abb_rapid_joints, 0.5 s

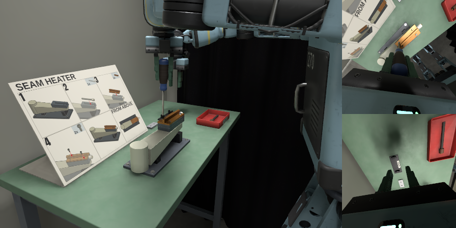R joints 100 36 -105 60 -81 80 -61, 577 -338 1010, 0 0 -100, -99 12 0, 36. L joints 102 6 -88 70 -87 93 1, 497 -7 1107, 2 0 -100, -89 -45 -1, 29. Torso joints 520. Base. Camera 206 681 1239, 34 -88 -33, -93 -36 1
T_ROB_R: MoveAbsJ [99.5,36.2,-105.3,59.5,-80.7,79.7,-61.3], vmax, fine, tool0;
T_ROB_R: g_MoveTo 35.6;
T_ROB_L: MoveAbsJ [101.6,6.0,-88.1,69.9,-86.8,93.4,0.7], vmax, fine, tool0;
T_ROB_L: g_MoveTo 29.2;
Set_torso [520.3];
Set_base [0.0,0.0,0.0];

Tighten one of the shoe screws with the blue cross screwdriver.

T_ROB_R: MoveAbsJ [99.7,36.2,-105.2,59.4,-80.7,79.7,-61.3], vmax, fine, tool0;
T_ROB_L: MoveAbsJ [100.7,5.8,-87.5,69.4,-88.1,93.7,-65.1], vmax, fine, tool0;
T_ROB_L: g_MoveTo 0.2;
Set_base [0.1,0.0,0.0];
